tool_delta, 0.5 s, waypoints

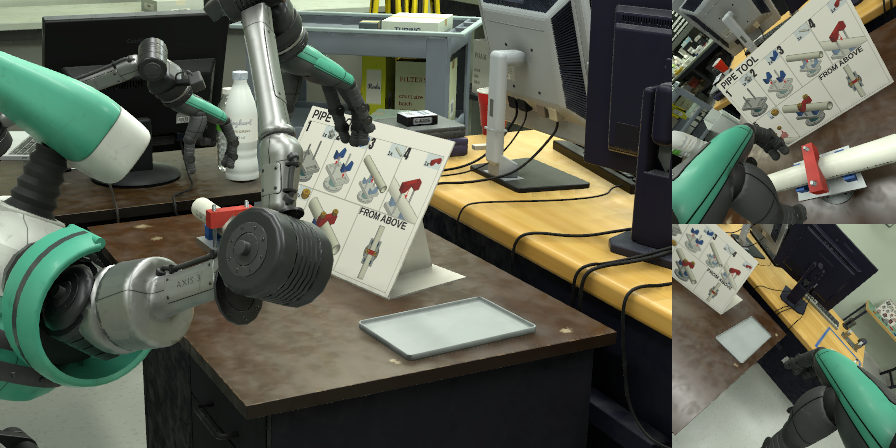R -27 315 1403, 0 100 0, 77 0 64, 96, tips 15 -12 123, 21 106 124, 4 106 125, -13 107 122, -28 104 102. L -225 482 1959, -1 100 0, -74 -1 -67, 64, tips 15 -7 124, 23 -86 126, 6 -87 125, -10 -41 66, -22 -39 60. Base. Camera 700, 0 29 96, 100 0 0

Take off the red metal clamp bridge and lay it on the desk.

R500500500 L513468547501500531532t500520499i500484500m500480501r500500500l501500500 B500500500
